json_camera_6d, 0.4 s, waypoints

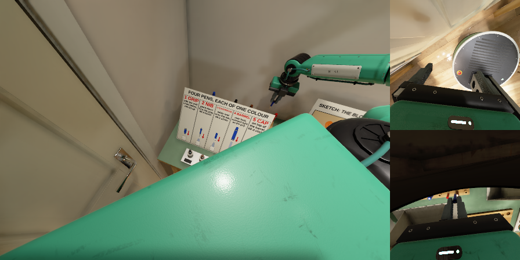R 399 -149 800, 0 49 87, 93 33 -19, 11. L -295 590 785, 0 49 87, 90 -38 22, 110. Base. Head -26 60. Camera 1620, 0 -50 -87
{"right": {"position": [0.399, -0.149, 0.800], "rotation": [0.376, -0.807, 0.455, 0.926, 0.326, -0.188], "gripper": 0.011}, "left": {"position": [-0.295, 0.590, 0.785], "rotation": [-0.435, -0.783, 0.445, 0.901, -0.377, 0.216], "gripper": 0.110}, "base": [0.000, 0.000, 0.000], "head": [-0.450, 1.050]}

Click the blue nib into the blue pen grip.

{"right": {"position": [0.360, -0.189, 0.668], "rotation": [0.436, -0.782, 0.446, 0.900, 0.378, -0.219], "gripper": 0.000}, "left": {"position": [-0.295, 0.589, 0.785], "rotation": [-0.435, -0.783, 0.446, 0.901, -0.378, 0.215], "gripper": 0.110}, "base": [0.000, 0.000, 0.000], "head": [-0.450, 1.050]}
